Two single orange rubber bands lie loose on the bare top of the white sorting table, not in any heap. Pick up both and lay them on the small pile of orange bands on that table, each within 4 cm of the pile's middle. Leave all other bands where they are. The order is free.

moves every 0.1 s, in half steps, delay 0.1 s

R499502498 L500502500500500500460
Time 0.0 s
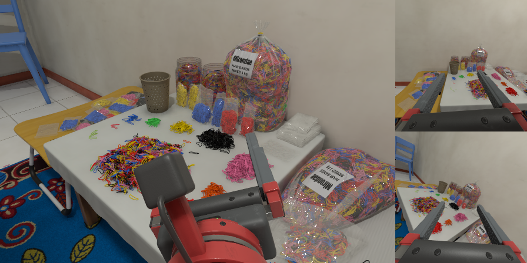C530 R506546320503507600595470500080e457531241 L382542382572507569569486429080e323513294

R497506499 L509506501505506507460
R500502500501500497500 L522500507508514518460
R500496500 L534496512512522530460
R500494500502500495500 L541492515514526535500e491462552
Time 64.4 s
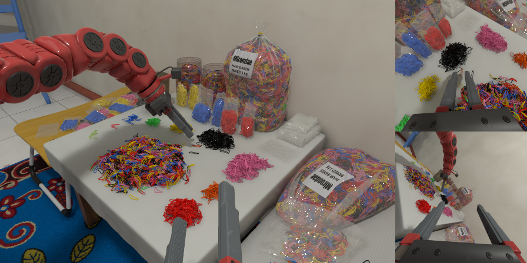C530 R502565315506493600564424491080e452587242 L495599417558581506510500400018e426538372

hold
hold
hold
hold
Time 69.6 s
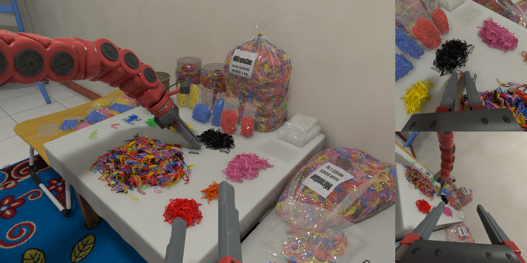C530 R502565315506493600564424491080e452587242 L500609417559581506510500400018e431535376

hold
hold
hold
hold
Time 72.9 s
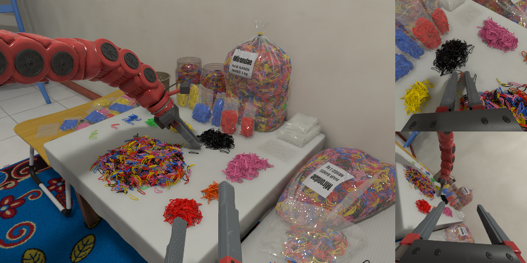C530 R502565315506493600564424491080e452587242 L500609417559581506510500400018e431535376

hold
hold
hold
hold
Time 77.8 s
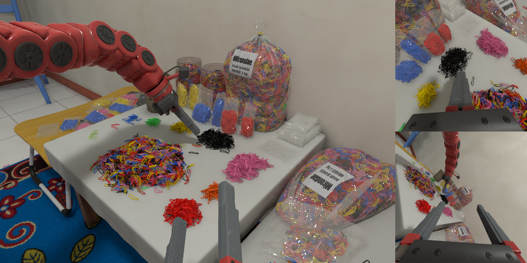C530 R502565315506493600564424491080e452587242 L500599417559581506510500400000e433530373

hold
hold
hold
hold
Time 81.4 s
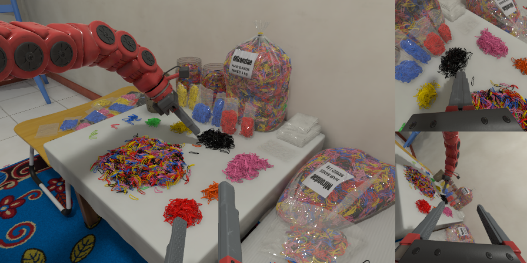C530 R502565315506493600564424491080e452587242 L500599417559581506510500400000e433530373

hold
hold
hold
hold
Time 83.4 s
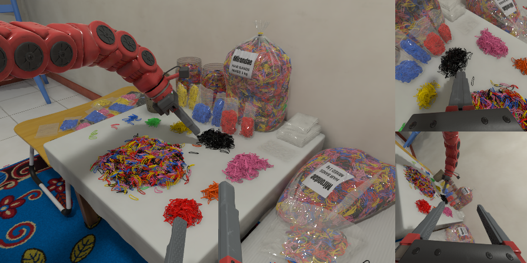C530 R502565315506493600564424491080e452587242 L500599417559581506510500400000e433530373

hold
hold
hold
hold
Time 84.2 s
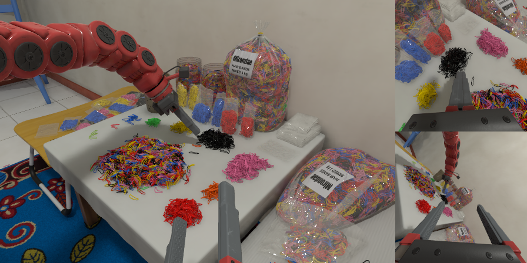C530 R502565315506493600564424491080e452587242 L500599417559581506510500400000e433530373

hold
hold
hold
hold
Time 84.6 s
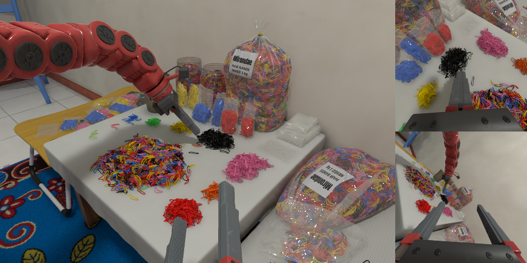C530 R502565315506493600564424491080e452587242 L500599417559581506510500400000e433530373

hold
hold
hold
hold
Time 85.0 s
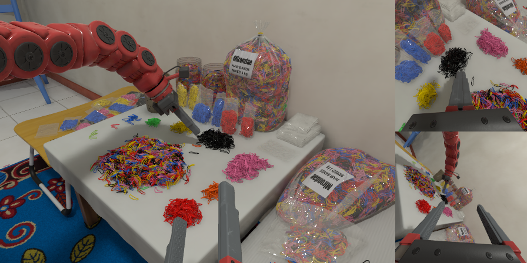C530 R502565315506493600564424491080e452587242 L500599417559581506510500400000e433530373

hold
hold
hold
L500500500500500500518
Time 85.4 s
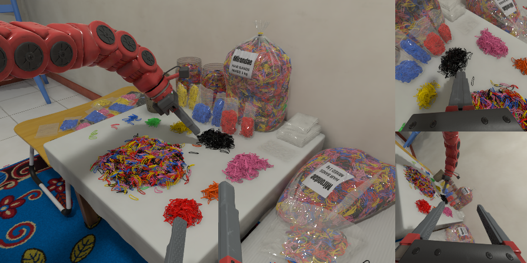C530 R502565315506493600564424491080e452587242 L500599417559581506510500400000e433530373

hold
hold
hold
L497502499
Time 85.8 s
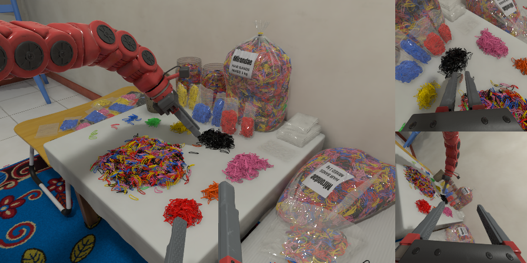C530 R502565315506493600564424491080e452587242 L500599417559581506510500400018e433530373

L499512498
L502526499
L503542501
L503552503
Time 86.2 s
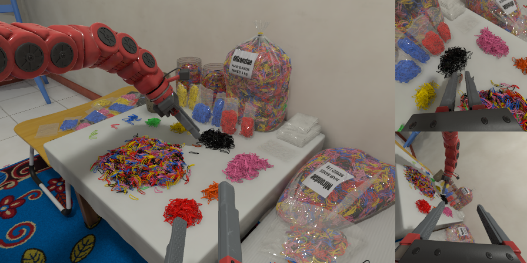C530 R502565315506493600564424491080e452587242 L500601417559581505510500400018e433530373

L501552502
L500546500
L498532501
hold
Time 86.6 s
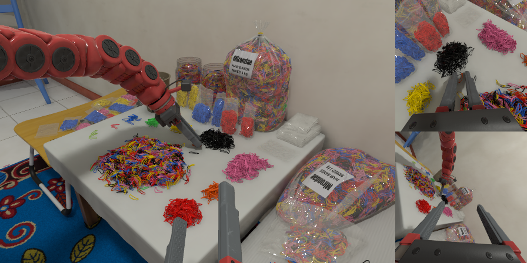C530 R502565315506493600564424491080e452587242 L500608417559581506510500400018e432534377

L499508498
hold
hold
hold
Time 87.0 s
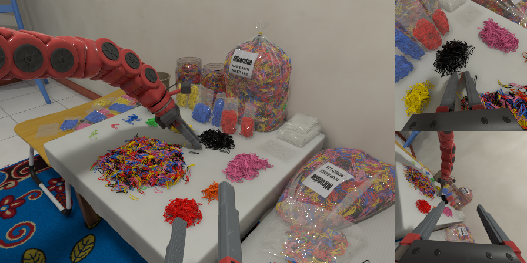C530 R502565315506493600564424491080e452587242 L500609417559581506510500400018e431535378

hold
hold
hold
hold
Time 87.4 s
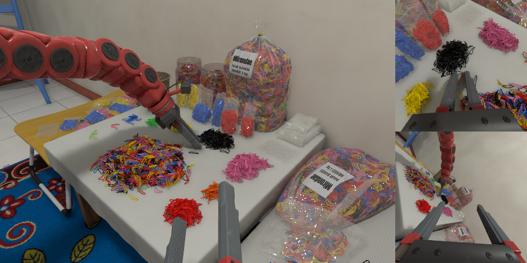C530 R502565315506493600564424491080e452587242 L500609417559581506510500400018e431535378

hold
hold
hold
hold
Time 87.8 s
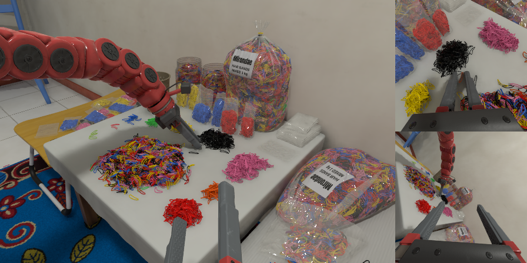C530 R502565315506493600564424491080e452587242 L500609417559581506510500400018e431535378

hold
hold
hold
hold
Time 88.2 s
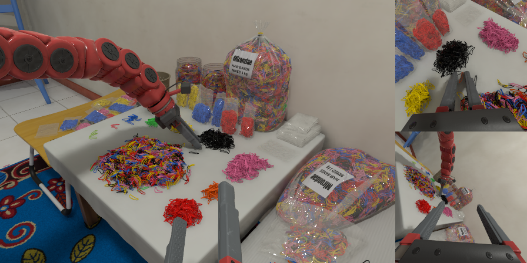C530 R502565315506493600564424491080e452587242 L500609417559581506510500400018e431535378

hold
hold
hold
hold
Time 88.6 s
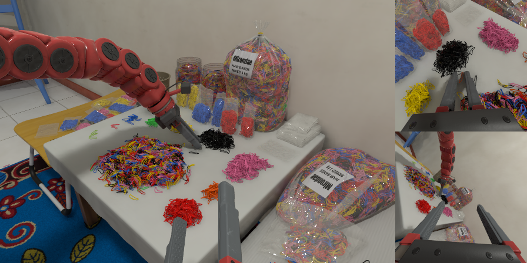C530 R502565315506493600564424491080e452587242 L500609417559581506510500400018e431535378

hold
hold
hold
hold
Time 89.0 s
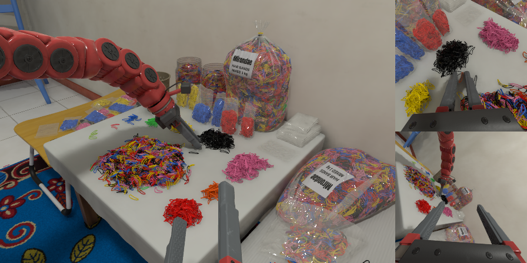C530 R502565315506493600564424491080e452587242 L500609417559581506510500400018e431535378

hold
hold
hold
hold
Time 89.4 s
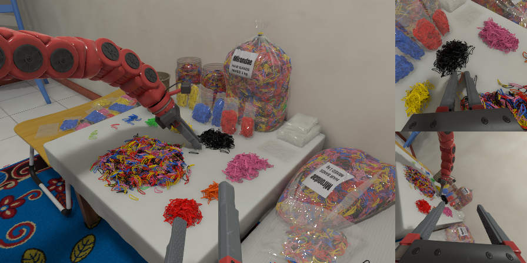C530 R502565315506493600564424491080e452587242 L500609417559581506510500400018e431535378

hold
hold
hold
hold
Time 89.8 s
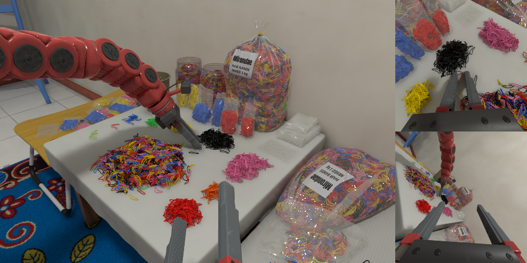C530 R502565315506493600564424491080e452587242 L500609417559581506510500400018e431535378

hold
hold
hold
hold
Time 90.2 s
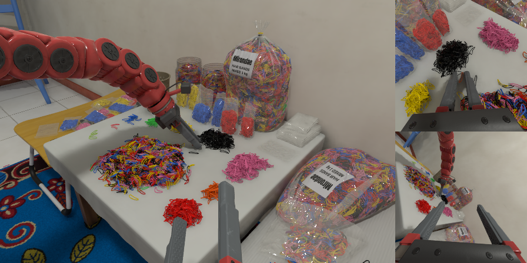C530 R502565315506493600564424491080e452587242 L500609417559581506510500400018e431535378

hold
hold
hold
hold
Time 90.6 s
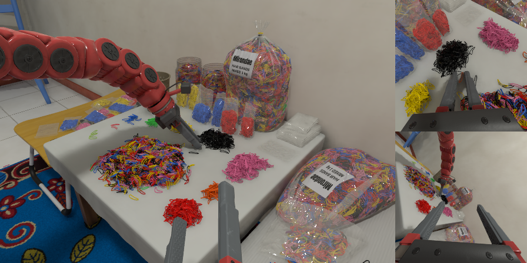C530 R502565315506493600564424491080e452587242 L500609417559581506510500400018e431535378

hold
hold
hold
hold
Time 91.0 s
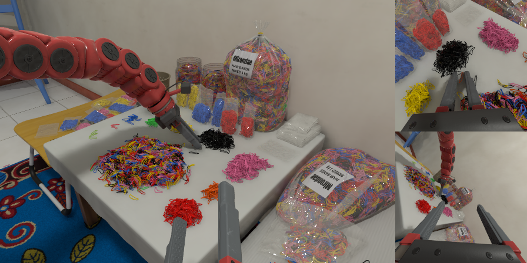C530 R502565315506493600564424491080e452587242 L500609417559581506510500400018e431535378

hold
hold
hold
hold
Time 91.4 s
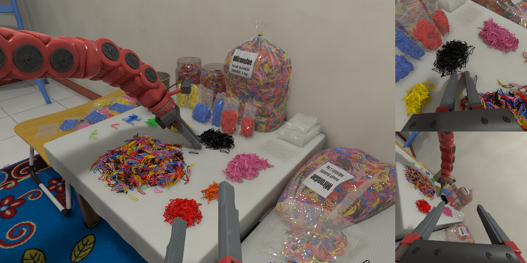C530 R502565315506493600564424491080e452587242 L500609417559581506510500400018e431535378

hold
hold
hold
hold
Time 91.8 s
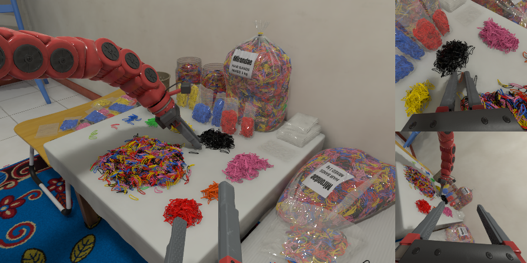C530 R502565315506493600564424491080e452587242 L500609417559581506510500400018e431535378

hold
L499506498501500502497
hold
hold
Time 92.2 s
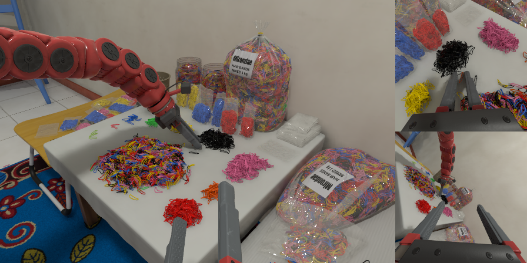C530 R502565315506493600564424491080e452587242 L500609418559581506510501400015e431535378

L499506496498500501497
hold
L501506496498500501497
L499506496500500500500
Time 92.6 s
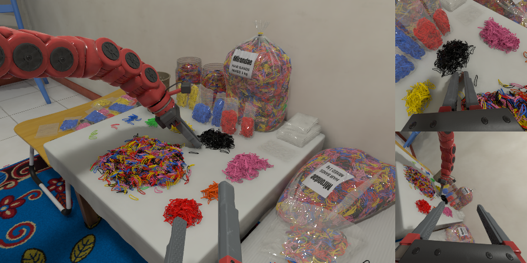C530 R502565315506493600564424491080e452587242 L500609417559581506510500400008e431534378

R500502500 L499506498500500500497
hold
hold
L499506498
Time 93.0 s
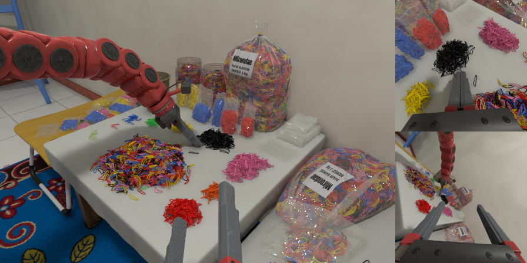C530 R502565315506493600564424491080e452587242 L500609417559581506510500401000e431535378

hold
hold
hold
hold
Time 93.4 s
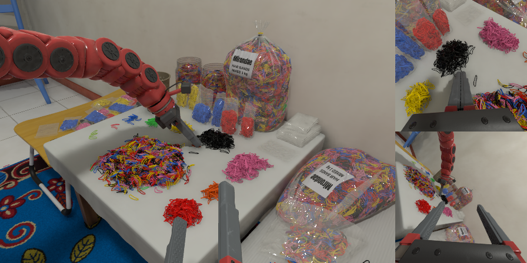C530 R502565315506493600564424491080e452587242 L500609417559581506510500401000e431535378

hold
hold
hold
hold
hold
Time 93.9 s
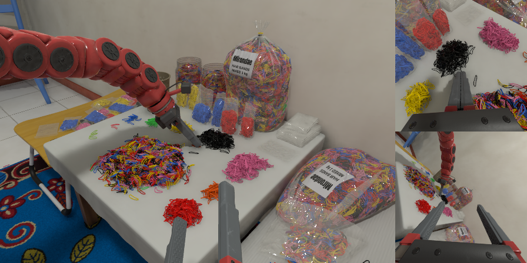C530 R502565315506493600564424491080e452587242 L500609417559581506510500401000e431535378

hold
hold
hold
hold
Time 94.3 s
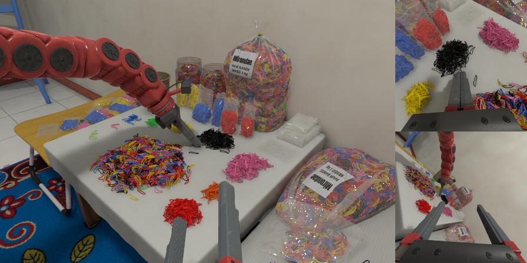C530 R502565315506493600564424491080e452587242 L500609417559581506510500401000e431535378

hold
hold
hold
hold
hold
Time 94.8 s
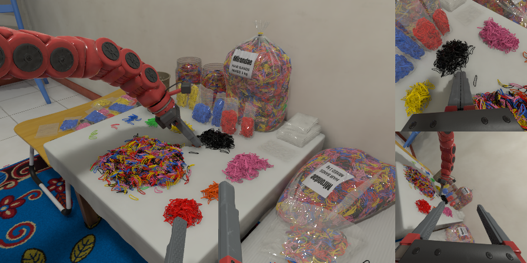C530 R502565315506493600564424491080e452587242 L500609417559581506510500401000e431535378

hold
hold
hold
hold
hold
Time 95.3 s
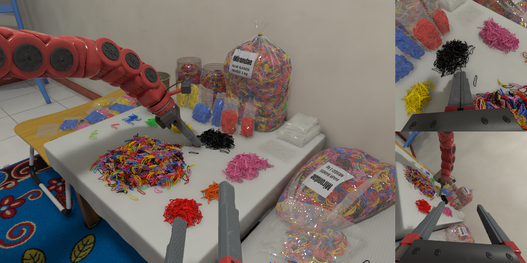C530 R502565315506493600564424491080e452587242 L500609417559581506510500401000e431535378

hold
hold
hold
L497498497
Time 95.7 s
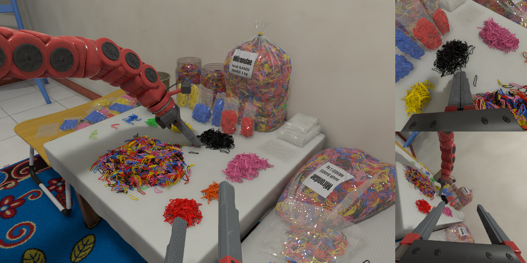C530 R502565315506493600564424491080e452587242 L500609417559581506510500401000e431535378

L493490498
L489478498
L486466496
L486462496
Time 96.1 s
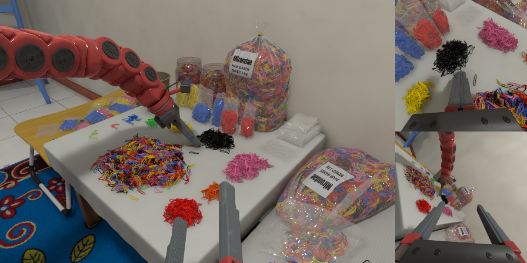C530 R502565315506493600564424491080e452587242 L499608417558581506510500400000e432534377

L488466496
L491476499e504466494
Le504478499
hold
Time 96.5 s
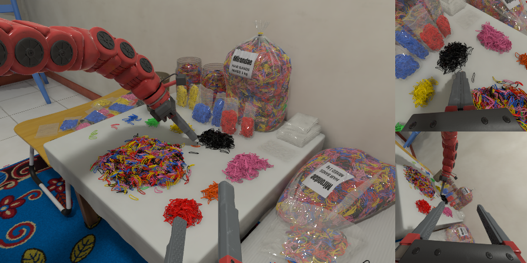C530 R502565315505493600564424491080e452587242 L497603417559581506510500401000e433529374

hold
hold
hold
L499500498
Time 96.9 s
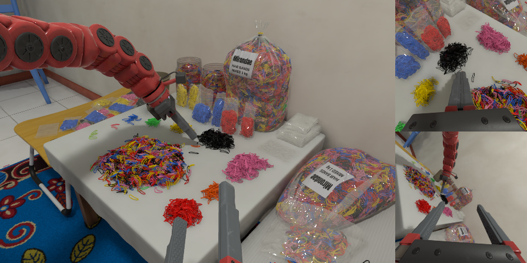C530 R502565315506493600564424491080e452587242 L497602417558581506510500400000e433528374

hold
hold
hold
hold
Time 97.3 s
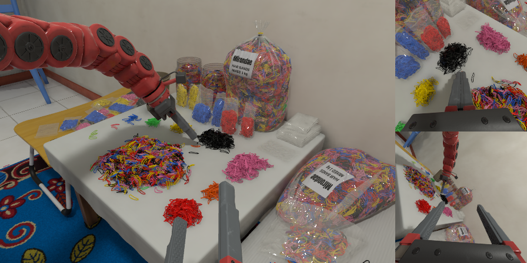C530 R502565315506493600564424491080e452587242 L497602417558581506510500400000e433528374

hold
hold
hold
hold
hold
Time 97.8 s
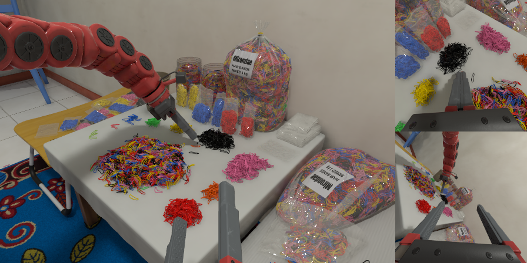C530 R502565315506493600564424491080e452587242 L497602417558581506510500400000e433528374

hold
hold
hold
hold
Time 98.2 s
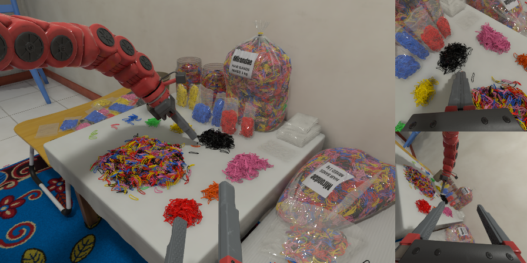C530 R502565315506493600564424491080e452587242 L497602417558581506510500400000e433528374

hold
hold
hold
hold
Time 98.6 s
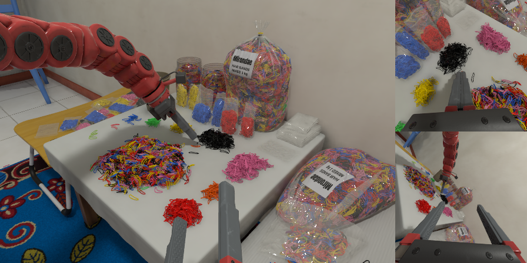C530 R502565315506493600564424491080e452587242 L497602417558581506510500401000e433528374

hold
hold
hold
hold
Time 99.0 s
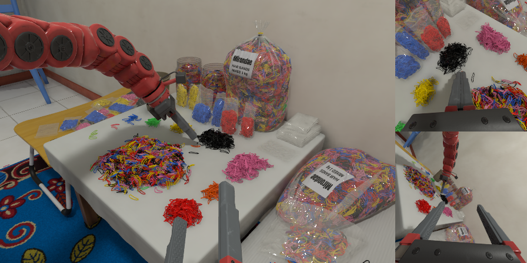C530 R502565315506493600564424491080e452587242 L497602417558581506510500400000e433528374

hold
hold
hold
hold
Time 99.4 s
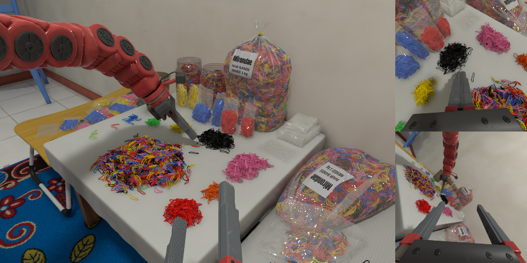C530 R502565315506493600564424491080e452587242 L497602417558581506510500400000e433528374

hold
hold
hold
hold
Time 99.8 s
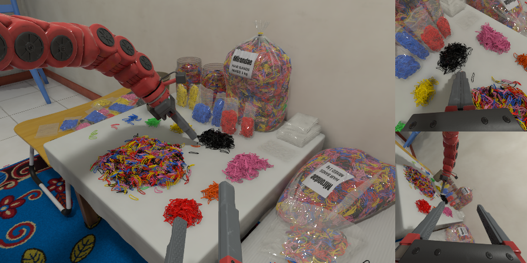C530 R502565315506493600564424491080e452587242 L497602417558581506510500400000e433528374

hold
hold
hold
hold
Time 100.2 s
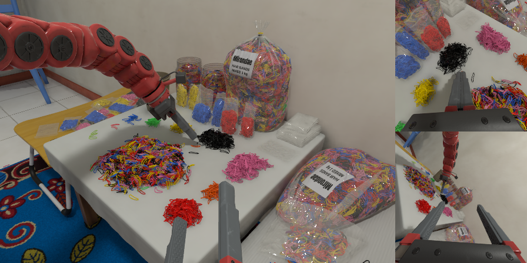C530 R502565315506493600564424491080e452587242 L497602417558581506510500400000e433528374

hold
hold
hold
hold
hold
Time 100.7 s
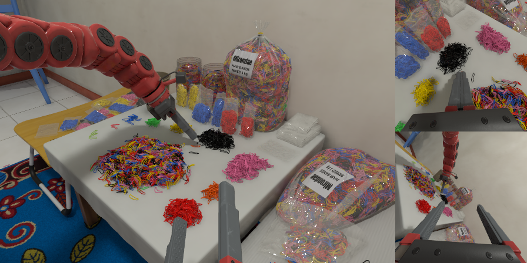C530 R502565315506493600564424491080e452587242 L497602417558581506510500400000e433528374

hold
hold
hold
hold
hold
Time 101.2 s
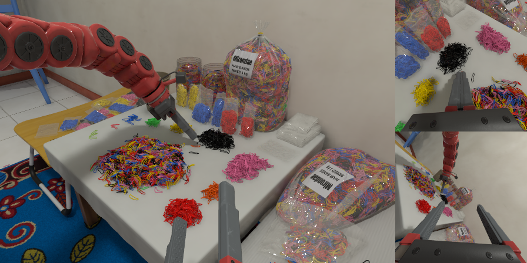C530 R502565315506493600564424491080e452587242 L497602417558581506510500400000e433528374

hold
hold
hold
hold
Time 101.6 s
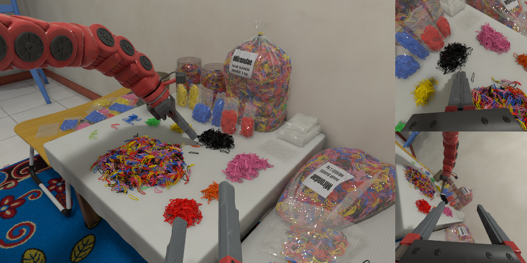C530 R502565315506493600564424491080e452587242 L497602417558581506510500401000e433528374

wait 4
L500500500500500500516
hold
hold
hold
